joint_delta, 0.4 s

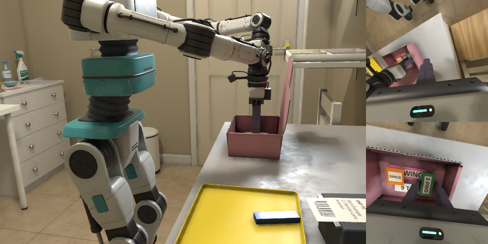R joints 74 -4 -95 57 78 -78 63, 499 50 25, 0 0 -100, 2 100 0, 49. L joints 73 51 -71 90 96 -84 20, 503 219 160, -1 -34 -94, 28 90 -33, 0. Torso joints 391. Base. Camera 508 -1043 361, -23 94 -26, 97 23 -4

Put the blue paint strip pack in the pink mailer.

R523507496520520491510499 L500500500500500500500501 B500500500
